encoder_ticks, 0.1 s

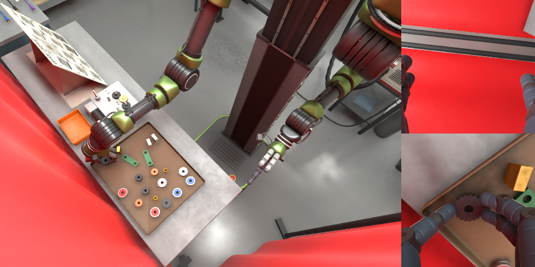R joints 1 22 75 -23 -64 -142, 655 -270 880, -1 1 -100, -82 57 1, 29, tips 0 -24 145, 12 22 147, -12 23 147. L joints -7 -55 140 -10 -31 13, 360 215 1070, 100 0 7, 7 0 -100, 126, tips 0 75 145, 12 -74 147, -12 -74 147. Torso joints 696. Base. Camera 694 193 1857, -36 -24 -90, -67 74 7
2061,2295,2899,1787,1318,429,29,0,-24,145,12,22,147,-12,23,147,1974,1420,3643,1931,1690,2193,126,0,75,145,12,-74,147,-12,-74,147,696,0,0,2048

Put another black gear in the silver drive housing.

2064,2292,2990,1793,1231,405,15,0,-16,143,12,16,145,-12,16,145,1974,1419,3643,1931,1691,2193,126,0,75,145,12,-74,147,-12,-74,147,696,0,0,2048
